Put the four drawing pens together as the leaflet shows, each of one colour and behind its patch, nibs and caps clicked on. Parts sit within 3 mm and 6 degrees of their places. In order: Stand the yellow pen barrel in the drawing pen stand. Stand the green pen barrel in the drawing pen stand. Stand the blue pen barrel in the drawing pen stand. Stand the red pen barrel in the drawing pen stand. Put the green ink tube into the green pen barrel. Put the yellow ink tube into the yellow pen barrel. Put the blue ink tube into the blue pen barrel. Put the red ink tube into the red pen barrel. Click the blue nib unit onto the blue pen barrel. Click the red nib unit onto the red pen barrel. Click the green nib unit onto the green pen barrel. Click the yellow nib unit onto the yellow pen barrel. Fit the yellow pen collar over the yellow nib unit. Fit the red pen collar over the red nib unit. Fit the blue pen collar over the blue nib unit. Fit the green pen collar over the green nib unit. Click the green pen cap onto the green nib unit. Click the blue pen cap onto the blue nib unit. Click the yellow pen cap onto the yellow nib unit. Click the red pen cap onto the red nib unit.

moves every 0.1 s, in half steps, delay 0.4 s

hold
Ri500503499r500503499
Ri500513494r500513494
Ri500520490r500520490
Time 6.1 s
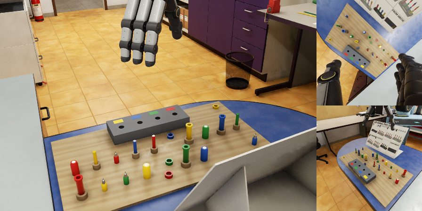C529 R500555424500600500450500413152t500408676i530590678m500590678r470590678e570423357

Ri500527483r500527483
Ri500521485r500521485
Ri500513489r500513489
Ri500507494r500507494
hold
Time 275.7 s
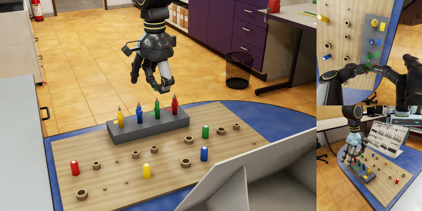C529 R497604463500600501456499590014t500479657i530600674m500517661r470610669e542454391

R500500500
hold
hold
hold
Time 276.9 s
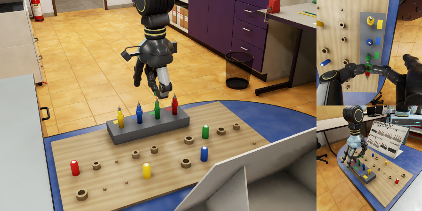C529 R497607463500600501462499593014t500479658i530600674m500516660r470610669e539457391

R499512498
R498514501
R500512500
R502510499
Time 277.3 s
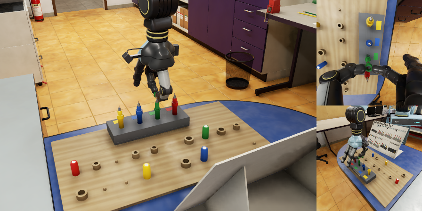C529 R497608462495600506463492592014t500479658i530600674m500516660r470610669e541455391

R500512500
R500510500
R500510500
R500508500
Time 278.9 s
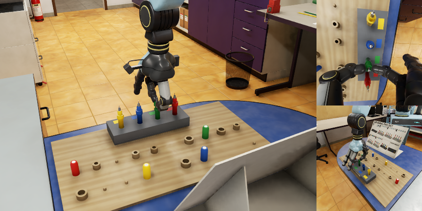C529 R497616462494600506463492592014t500479658i530600674m500516660r470610669e539459394

R500508500
R500508500
hold
R500506500
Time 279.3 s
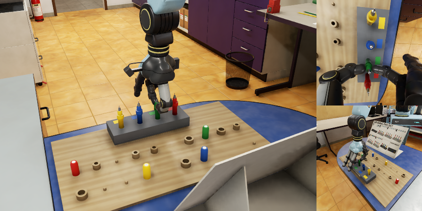C529 R497618462494600506463492592014t500479658i530600674m500516660r470610669e539460395

R500500500
hold
hold
hold
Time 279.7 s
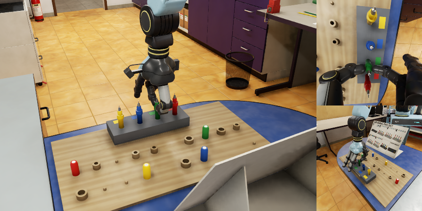C529 R497619462494600506463492592014t500479657i530600674m500516660r470610669e539461395

R500500500
hold
Rt500501500m500497499
Rt500500499m500499500r500501500
Rt500499500m500501500
Rt500499500
Rt500499500m500501499r500499501
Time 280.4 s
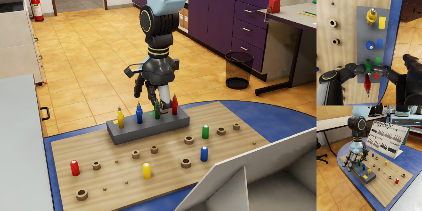C529 R497619462494600506463492592014t500479657i530600674m500516660r470610669e539461395

Rt500498500m500501499r500500501
Rt500494500i500502499m500505499r500500501
Rt500491501i500513492m500508500r500507494
Rt500495500i500516490m500506500r500512491
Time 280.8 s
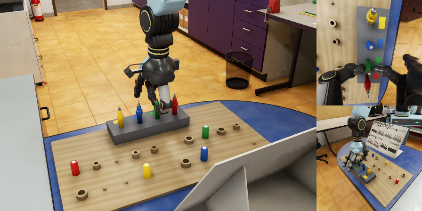C529 R497619462494600506463492592017t500478657i530600674m500518661r470610669e539461395

Rt500499500i500516489r500512490
Rt500501500i500513490r500508493
Ri500509493r500505496
hold
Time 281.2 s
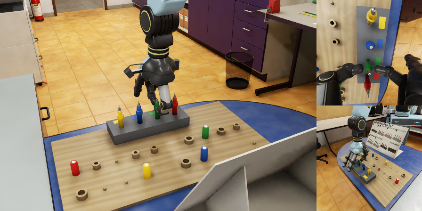C529 R497619462494600506463492592029t500472658i530607670m500524660r470613667e539461395

Ri500503498r500501499
hold
Rr500501499
Rr500503497
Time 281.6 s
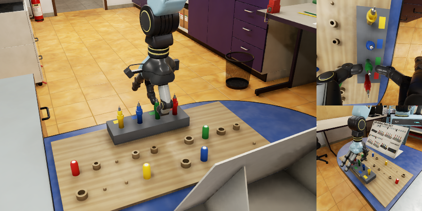C529 R497619462494600506463492592030t500472657i530623658m500525660r470624657e539461395

Rr500505496
R500496500i500502498
R500490500r500502498
R500482500
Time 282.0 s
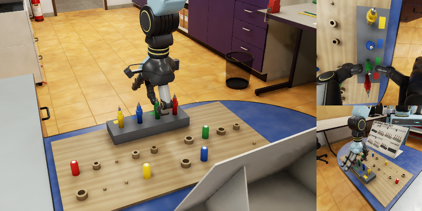C529 R497619462494600506463492592030t500472658i530623658m500525660r470622660e539461395

R499476498
R499468498
R499464498
R500460500
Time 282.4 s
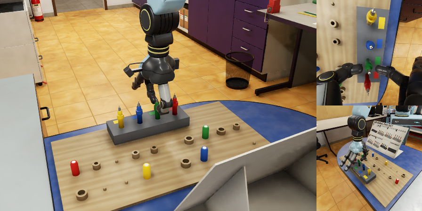C529 R497618463494600506463492592030t500472658i530623659m500525660r470625657e539460395

R500460500
R500460500
R502464499
R500472500
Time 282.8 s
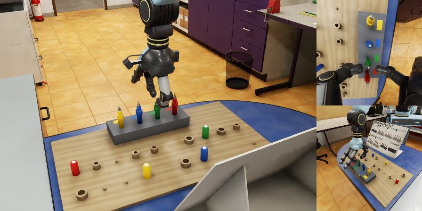C529 R497612462494600507463492592030t500472658i530623659m500525660r470625657e540457392

R500478500
hold
R500496500
hold
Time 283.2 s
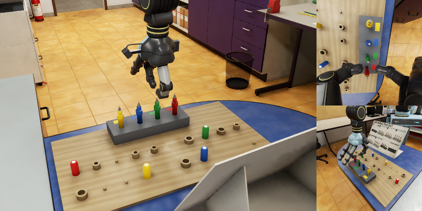C529 R497604462494600507463492592030t500472658i530623659m500525660r470625657e542452389

hold
Rt500498503m500503503
Rt500485513m500516513
Rt500464521m500540520
Rt500448516m500549515
Rt500451506m500541505
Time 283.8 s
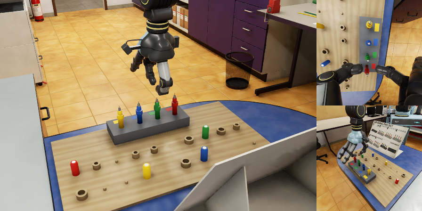C529 R497602462494600506463492592030t500472658i530623659m500525660r470625657e543451388

Rt500469498m500527498
Rt500485496
hold
Rm500502499
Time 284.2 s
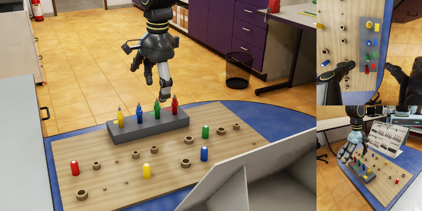C529 R497602462494600506463492592082t500449675i530623659m500554678r470625657e543451388

R505500497500502500500t500502500i500502498m500497500
R516498492500506500500t500502501i500501499m500496501r500499501
R528498489500510500500t500504502i500498502m500493503r500494505
R535498485500514500500t500502499i500503497m500499499r500500499
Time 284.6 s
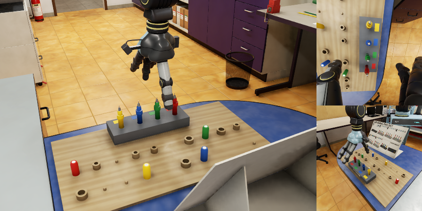C529 R497602462494600506463492592152t500409676i530623659m500589679r470625657e543451388

R537498485500516500500t500505499m500497499r500502498
R536500483499514498500t500507499m500495498
R537500485499514498500t500509499i500503497m500492499
R538502482497514499500t500510499m500491499
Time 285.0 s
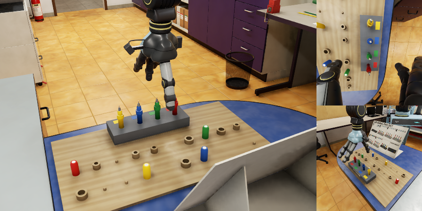C529 R500602461495600507466492594152t500410677i530621660m500586680r470623659e543450387

R538502482497516499500t500508500m500490500
R535500481499514498500t500507500m500495500
R534500484499514498500t500506500m500495500
R536500483499514498500t500507500m500493500
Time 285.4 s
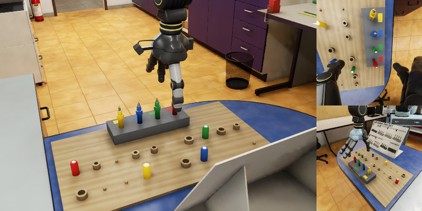C529 R506602458496600507475492596140t500417676i530622660m500580679r470625656e545447384

R539502484499514498500t500507500m500490500
R536506483500514500500t500507500m500489500
R536512483500514500500t500507500m500489500
R535518485499516498500t500507500m500490500
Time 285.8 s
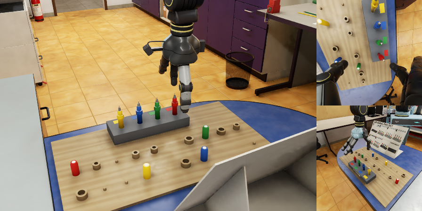C529 R514602455497600507485493599120t500427676i530621660m500570678r470625656e547444382

R532522487499516498500t500507499m500489500
R527526487497514499500t500508499m500495500
R529528486497514499500t500508500m500495500
R530528488499514498500t500509500m500495500
